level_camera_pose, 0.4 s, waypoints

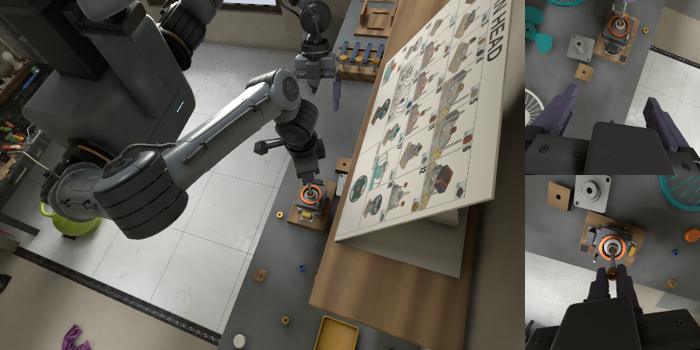R -40 722 408, 0 100 0, 16 0 -99, 15. L -3 691 596, -10 87 -49, -98 0 19, 94. Base. Camera 907, -18 85 49, 98 20 0
R490681352500600500516500401015 L499673399490587451402500519094 B500500500

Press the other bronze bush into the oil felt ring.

R490682352500600500516500401000
